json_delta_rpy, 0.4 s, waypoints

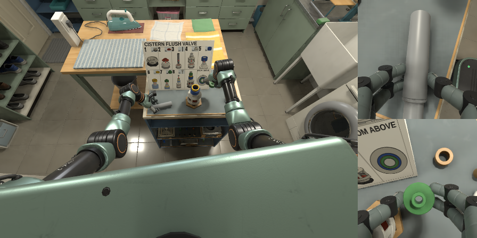R 641 -297 988, 38 -9 -92, -29 -96 -3, 32, tips 0 -24 145, 12 25 146, -12 26 146. L 583 62 895, 8 -46 -88, -99 -17 0, 23, tips 0 19 144, 12 -22 146, -12 -21 146. Base. Camera 117 -10 1659, 43 -6 -90, -15 -99 0

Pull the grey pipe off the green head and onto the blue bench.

{"right": {"position": {"x": -0.8, "y": 2.6, "z": -86.3}, "rotation": {"roll": -7.3, "pitch": 1.8, "yaw": -6.3}, "grip": 0.14, "thumb": {"thumb_x": 0.0, "thumb_y": 28.3, "thumb_z": -12.4}, "index": {"index_x": 0.0, "index_y": -22.1, "index_z": -7.8}, "middle": {"middle_x": 0.0, "middle_y": -24.2, "middle_z": -8.8}}, "left": {"position": {"x": 0.1, "y": 0.2, "z": 0.2}, "rotation": {"roll": 0.0, "pitch": -0.1, "yaw": 0.0}, "grip": 0.07, "thumb": {"thumb_x": 0.0, "thumb_y": -28.1, "thumb_z": -14.6}, "index": {"index_x": 0.0, "index_y": 24.8, "index_z": -9.9}, "middle": {"middle_x": 0.0, "middle_y": 23.6, "middle_z": -9.9}}}
